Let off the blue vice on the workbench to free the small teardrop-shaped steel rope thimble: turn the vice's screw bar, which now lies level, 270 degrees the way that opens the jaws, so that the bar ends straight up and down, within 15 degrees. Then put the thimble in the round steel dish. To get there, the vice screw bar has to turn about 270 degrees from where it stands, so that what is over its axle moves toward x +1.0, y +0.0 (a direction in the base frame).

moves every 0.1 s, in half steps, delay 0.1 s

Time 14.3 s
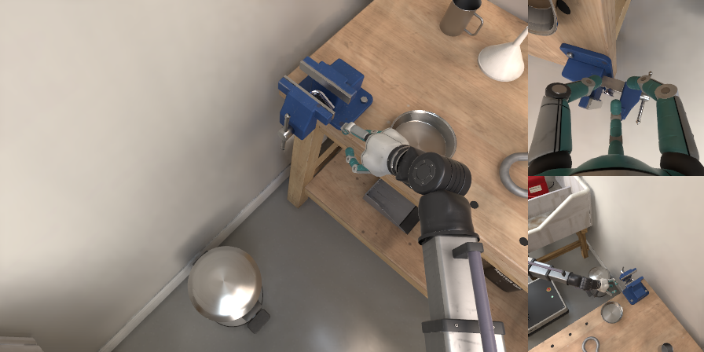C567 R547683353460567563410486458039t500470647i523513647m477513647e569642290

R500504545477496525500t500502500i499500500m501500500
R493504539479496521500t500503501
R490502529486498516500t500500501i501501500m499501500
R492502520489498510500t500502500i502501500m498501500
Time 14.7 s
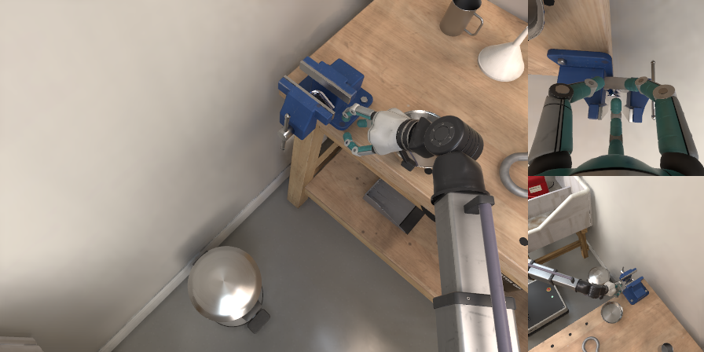C567 R546684361448568552415466459034t500473647i520512646m480512646e574642304

R494500510494500505500i502501500m498501500
hold
hold
hold
R486498513
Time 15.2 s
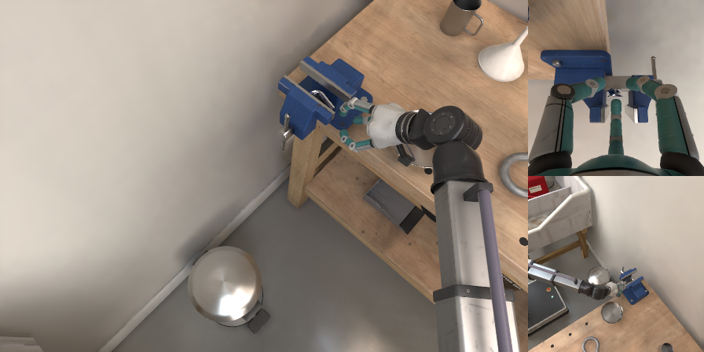C567 R545684362447568551416463460035t500474646i522513646m478513646e575642307

R475498526
R465498533
R465498533
R468502529
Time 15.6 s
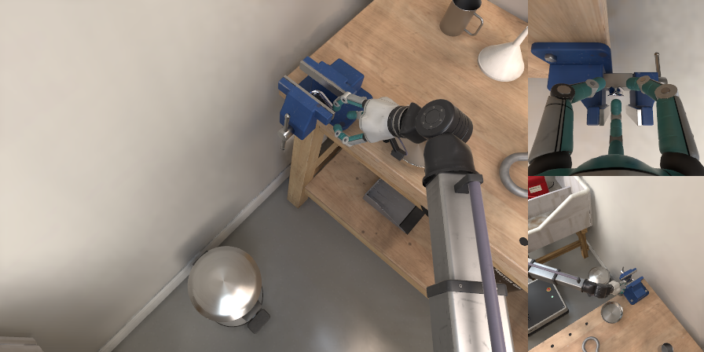C567 R540684367447568551416463460035t500474646i522513646m478513646e569642313

R476506523497500499500
R481508516496500497500
R486506512496500495500
hold
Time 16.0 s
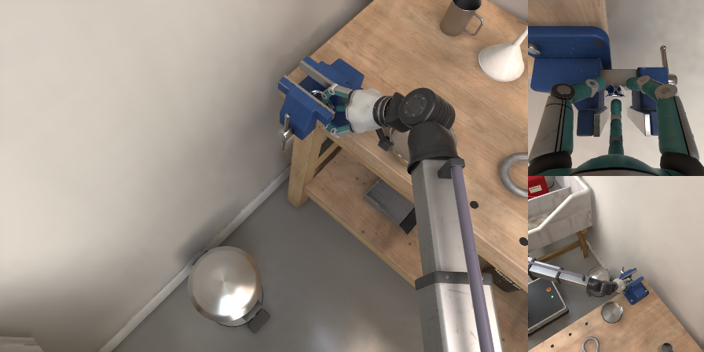C567 R535685372447569549415464461035t500475646i522513646m478513646e565642317

hold
Rt500499501
Rt500502501i498499501m502499501
Rt500503501i497498501m503498501
Rt500504500i496498500m504498500
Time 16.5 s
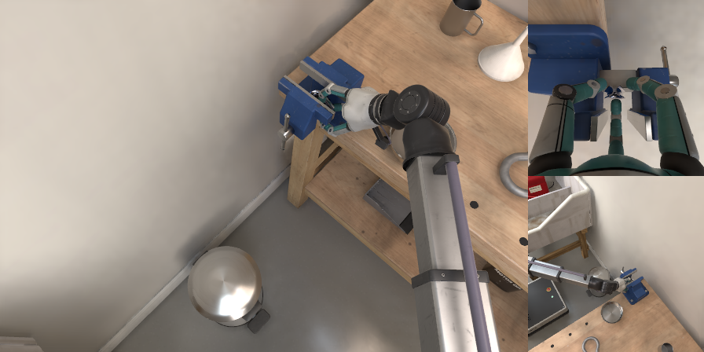C567 R535685372448570549415464461031t500478647i521512647m479512647e565642318

Rt500505500i495497500m505497500
Rt500505500i495497500m505497500
R500500500t500505500i495497500m505497500
Rt500505500i495497500m505497500
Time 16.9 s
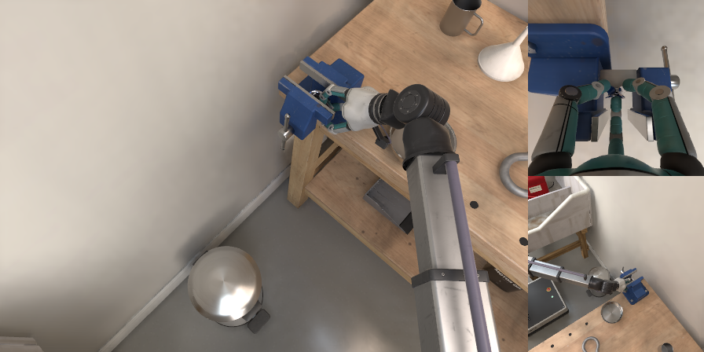C567 R535685372448570549415464461020t500483647i516510647m485509647e565642318

Rt500499500i500499500m505497500
Ri500499499m505497500
Rt500499499m505497499
Rm505497500
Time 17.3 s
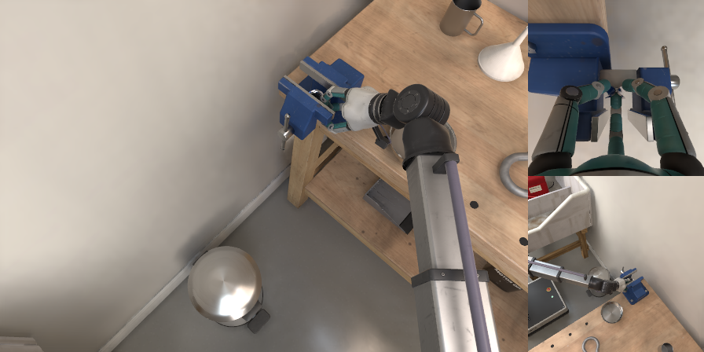C567 R535685372448570549415464461017t500482647i516510647m490506647e565642318

Rt500504499i495497498m504498498
Rt500507497i490494495m507496495
Rt500510496i487492494m511494493
Rt500508497i489493495m508495495
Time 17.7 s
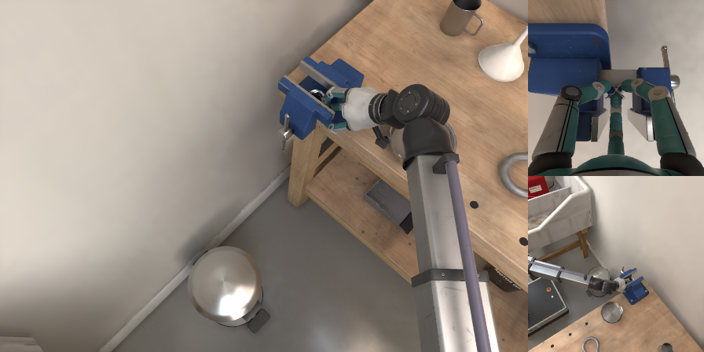C567 R535685372448570549415464461013t500483646i514509647m492505646e565642318

R500498500t500506498i492494496m505497497
R499496498504500503500
R500492496504500505500
R503488492504500505500
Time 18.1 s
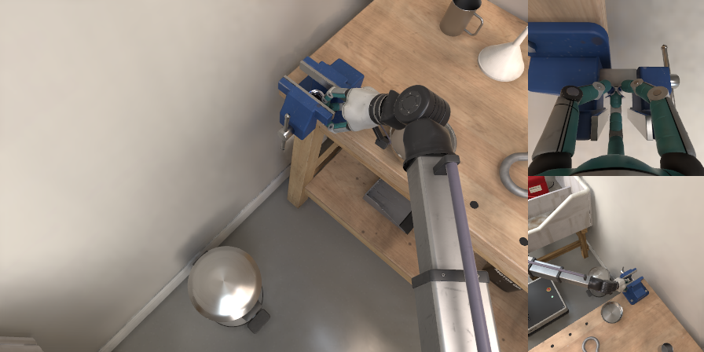C567 R535685372447568550416463461013t500483647i514509647m492504646e565642317

R513488485504500505500
R526492472
R541498457
R556500446
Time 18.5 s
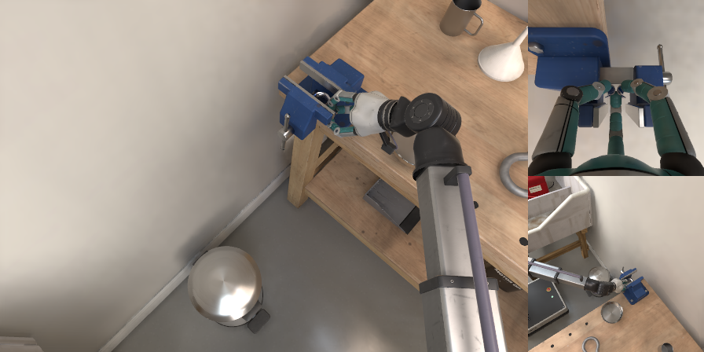C567 R540683367446567551416463460012t500483647i514509647m492504646e570642310

R571498445501500502500
R580496450
R591496462504500503500
R601496475
